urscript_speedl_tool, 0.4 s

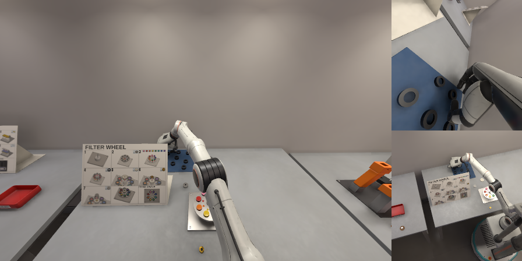R -213 612 803, 5 94 34, -99 1 14, 22, tips 24 36 154, 24 96 157, 9 62 105, -14 57 94, -30 55 84. Base. Camera 629, 0 47 88, 100 0 0

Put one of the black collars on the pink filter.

speedl(in_tool([0.010, 0.000, 0.028, 0.00, 0.00, 0.00]), a=5)
rq_move(215)
set_thumb([0.000, 0.000, 0.000])
set_index([0.000, 0.000, 0.000])
set_middle([0.000, 0.000, 0.000])
set_ring([0.000, 0.000, 0.000])
set_little([0.000, 0.000, 0.000])
set_base([0.000, 0.000, 0.000])
